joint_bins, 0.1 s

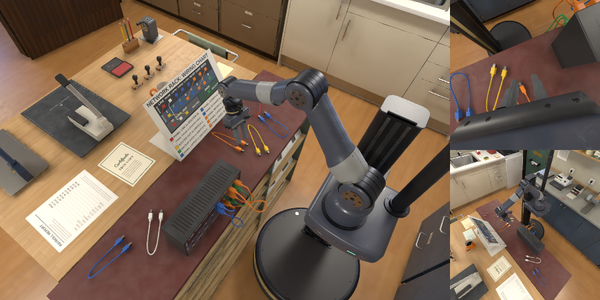R joints 96 52 64 6 89 -1, 30 -467 1008, 15 40 -90, 99 -14 10, 30. Torso joints 583. Base. Camera 697 -90 2005, -47 -33 -82, -57 82 0

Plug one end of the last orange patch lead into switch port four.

126 136 119 120 136 123 69 128 128 128 128
